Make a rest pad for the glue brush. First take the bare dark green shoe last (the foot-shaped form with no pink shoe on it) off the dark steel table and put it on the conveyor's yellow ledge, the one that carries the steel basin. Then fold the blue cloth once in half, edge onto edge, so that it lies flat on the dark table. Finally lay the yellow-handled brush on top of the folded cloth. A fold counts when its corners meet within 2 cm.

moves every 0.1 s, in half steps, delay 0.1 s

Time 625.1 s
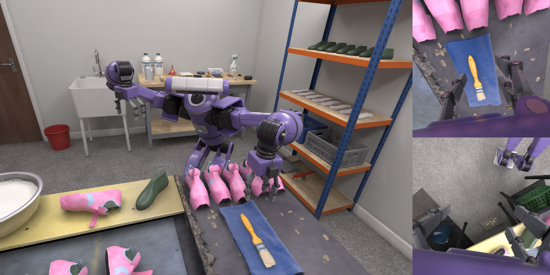C527 R404612524500600500589500455128e366584592 L556631405500600499595500530082e599589474

L549454537
L537466529501500498500
L525478519
L512490508
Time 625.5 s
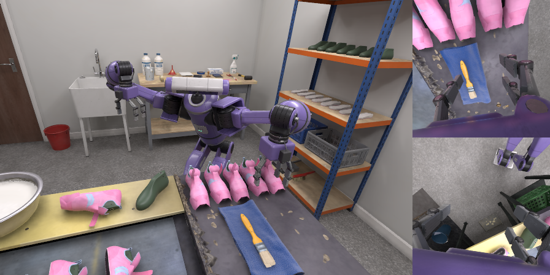C527 R404612524500600500589500455128e366584592 L566622413500600499595500530090e606587482

hold
L500500500
hold
hold
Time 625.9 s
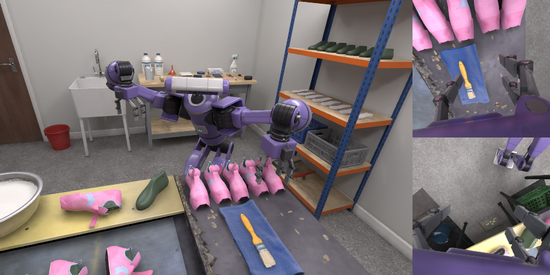C527 R404612524500600500589500455128e366584591 L567621414500600500595500530090e606587483

hold
hold
hold
hold
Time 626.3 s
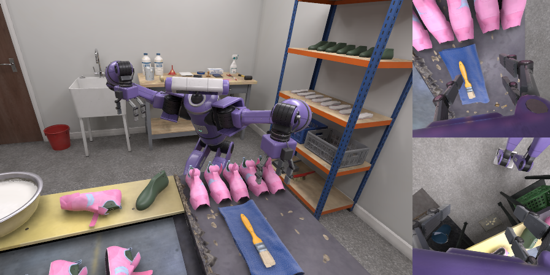C527 R404612524500600500589500455128e366584591 L567621414500600500595500530090e606587483

hold
hold
hold
hold
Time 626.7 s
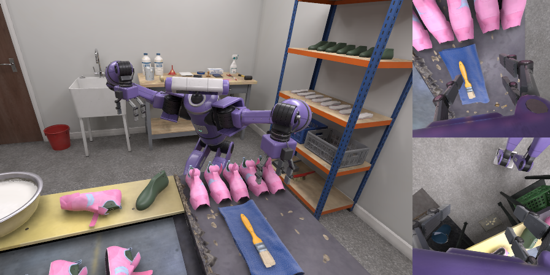C527 R404612524500600500589500455128e366584591 L567621414500600500595500530090e606587483

done
